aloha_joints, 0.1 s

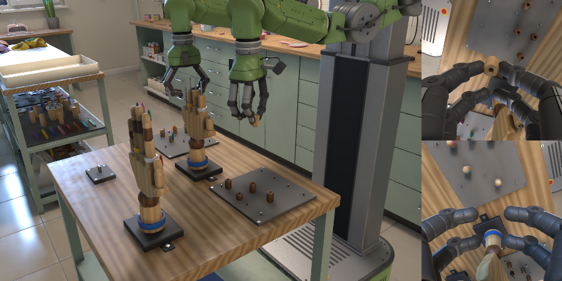R joints -9 -15 84 33 135 128 -14, 509 -126 951, 0 1 -100, -92 38 0, 26, tips 18 -21 131, 18 21 131, -18 21 131, -18 -21 131. L joints -9 -19 78 49 53 -140 -96, 486 135 958, 0 0 -100, 93 36 0, 13, tips 19 13 146, 18 -15 146, -18 -9 145, -18 9 144. Torso joints 774. Base. Camera 1010 800 1269, -48 -78 -40, -84 54 -5
[-0.157, -0.331, 1.370, 0.858, 0.932, -2.435, -1.684, 0.10, 0.019, 0.013, 0.146, 0.018, -0.015, 0.146, -0.018, -0.009, 0.145, -0.018, 0.009, 0.144, -0.161, -0.263, 1.472, 0.583, 2.349, 2.240, -0.246, 0.20, 0.018, -0.021, 0.131, 0.018, 0.021, 0.131, -0.018, 0.021, 0.131, -0.018, -0.021, 0.131, 0.774, 0.000, 0.000, 0.000]

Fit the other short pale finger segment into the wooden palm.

[-0.234, -0.205, 1.467, 0.678, 1.013, -2.538, -1.546, 0.00, 0.019, 0.010, 0.144, 0.018, -0.009, 0.144, -0.018, -0.009, 0.145, -0.018, 0.009, 0.145, -0.135, -0.354, 1.490, 0.616, 2.386, 2.171, -0.561, 0.21, 0.018, -0.021, 0.131, 0.018, 0.020, 0.130, -0.018, 0.021, 0.131, -0.018, -0.021, 0.131, 0.775, 0.000, 0.000, 0.000]
